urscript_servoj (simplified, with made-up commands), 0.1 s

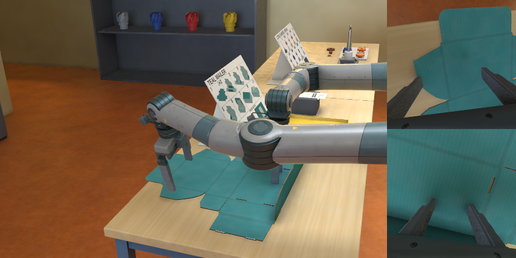R joints 82 23 -86 111 -97 94 -95, 523 -39 795, 0 0 -100, 5 -100 0, 70. L joints 85 14 -75 43 93 -88 24, 804 111 843, -2 -31 -95, -6 -95 31, 128. Torso joints 579. Base. Camera 282 1271 1511, 35 -86 -38, -93 -35 -5
right: servoj([1.4238, 0.3952, -1.4940, 1.9360, -1.6960, 1.6368, -1.6596])
right: rq_move(115)
left: servoj([1.4861, 0.2511, -1.3168, 0.7443, 1.6311, -1.5352, 0.4201])
left: rq_move(1)
set_torso([0.579])
set_base([0.000, 0.000, 0.0000])

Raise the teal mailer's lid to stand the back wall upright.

right: servoj([1.4100, 0.3957, -1.5039, 1.9293, -1.7086, 1.6257, -1.6727])
right: rq_move(116)
left: servoj([1.4964, 0.2057, -1.3864, 0.7254, 1.5501, -1.5501, 0.4413])
set_torso([0.578])
set_base([0.000, 0.000, -0.0007])
